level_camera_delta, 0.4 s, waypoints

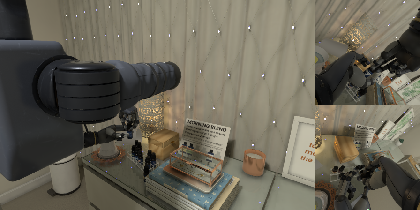R -128 340 809, 0 100 0, 100 0 -5, 13, tips 16 32 124, 24 61 126, 6 59 125, -10 43 56, -22 42 51. L -133 370 812, 99 5 -15, -15 0 -99, 46, tips 15 -16 124, 22 -77 126, 5 -77 125, -10 -41 63, -22 -40 57. Base. Camera 545, 0 28 96, 100 1 0

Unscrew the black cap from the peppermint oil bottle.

R500500500500500500487t502519493i498488496m500491496r500500500l500500500 L496499500500500500499t500501500i502500500m500500500r500500503l501500502 B500500501
